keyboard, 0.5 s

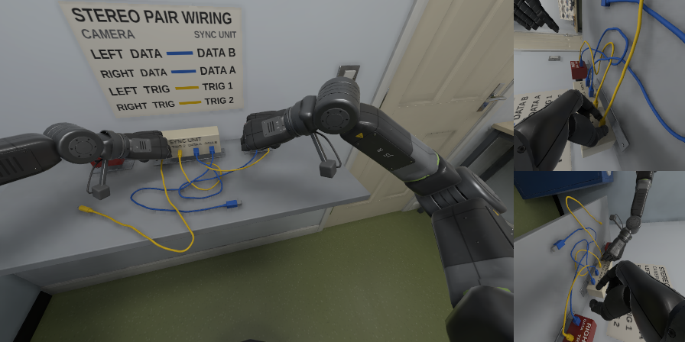R 3 265 401, -17 71 68, -97 0 -25, 10, tips 15 29 124, 15 65 125, 6 44 74, -10 40 66, -22 39 60. L -281 344 463, -19 67 72, -97 0 -25, 0, tips 16 -35 124, 16 -55 125, 6 -44 63, -10 -43 56, -22 -41 51. Base. Camera 397, 2 65 76, 100 -2 0

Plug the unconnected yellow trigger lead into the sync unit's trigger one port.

R> a1 f1 w2 x1 L> d4 s9
